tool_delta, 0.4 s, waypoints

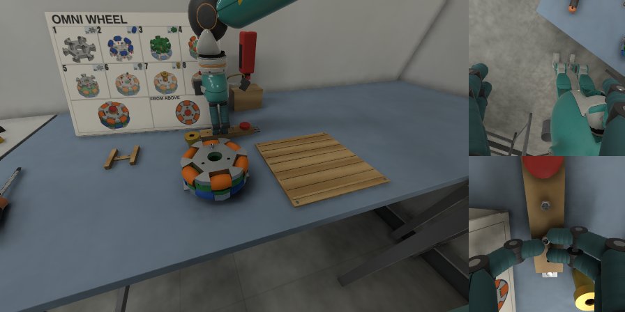R -45 228 376, 0 100 0, 27 0 -96, 1, tips 0 -11 129, 12 9 130, -12 6 129. L -349 -204 -77, 0 100 0, 70 0 71, 126, tips 0 75 145, 12 -74 147, -12 -74 147. Base. Head -46 41. Camera 247, 0 65 76, 100 0 0

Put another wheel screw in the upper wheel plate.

R499506454500500496499t500501499i500498499m500500500 L500500500 B500500500 E500500
